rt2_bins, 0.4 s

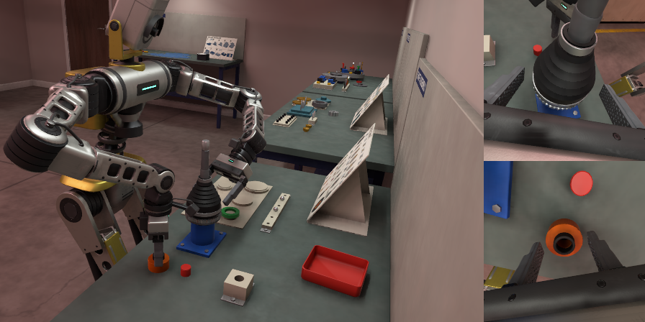R 296 -259 42, 0 0 -100, 50 -87 0, 64. L 360 -78 147, -31 -76 -57, -93 37 0, 110. Base. Camera 745 -1009 632, -29 89 -35, 94 33 7

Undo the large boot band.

0 128 128 128 128 128 128 106 121 111 116 128 128 128 0 128 128 128
